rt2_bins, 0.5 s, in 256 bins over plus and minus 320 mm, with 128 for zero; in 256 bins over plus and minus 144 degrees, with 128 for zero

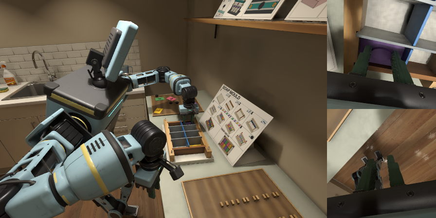R 420 -360 200, 0 0 -100, -24 -97 0, 22. L 516 197 77, 0 0 -100, -97 -23 0, 36. Base. Camera 519 -677 674, -15 86 -49, 99 15 -4

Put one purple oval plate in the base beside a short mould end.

0 128 128 128 128 128 128 204 128 128 123 128 128 128 194 128 128 128
